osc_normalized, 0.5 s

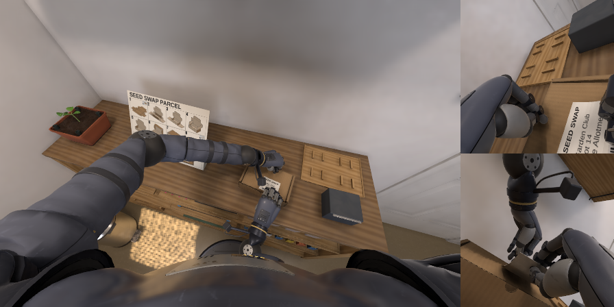R 358 -150 918, 76 -38 -52, 47 -24 85, 0, tips 16 47 120, 20 56 124, 5 57 123, -12 56 122, -28 58 110. L 464 -198 904, 7 -22 -97, -27 93 -23, 0, tips 13 -57 118, 21 -43 122, 4 -52 126, -13 -51 121, -28 -53 109. Base. Head 0 56. Camera 122 0 1548, 56 0 -83, 0 -100 0

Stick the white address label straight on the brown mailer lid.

[-0.004, -0.001, -0.008, 0.000, 0.000, 0.000, 0.99, 0.000, 0.013, -0.007, 0.001, -0.033, -0.019, -0.004, -0.028, -0.009, 0.000, -0.012, 0.000, 0.000, -0.012, 0.000, -0.008, 0.011, 0.100, 0.000, 0.000, 0.000, 1.00, 0.000, 0.000, 0.000, 0.000, 0.000, 0.000, 0.000, 0.000, 0.000, 0.000, 0.000, 0.000, 0.000, 0.000, 0.000, 0.000, 0.000, 0.000, 0.000, 0.000]
